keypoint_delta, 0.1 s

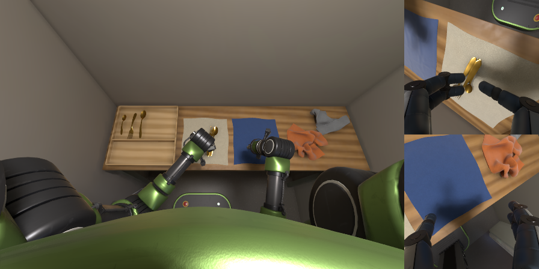R 290 776 259, 42 89 16, 85 -33 -40, 126, tips 0 -75 146, 12 74 147, -12 74 147. L 20 850 295, 37 90 25, -89 42 -19, 21, tips 0 20 129, 12 -19 130, -12 -18 130. Base. Head 0 66. Camera 916, 0 91 41, 100 0 0

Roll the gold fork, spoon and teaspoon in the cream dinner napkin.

R500500500500500500500500500i500500500m500500500 L491498494506497507512489508t500500500i500500499m500500500 B500500500 E500500
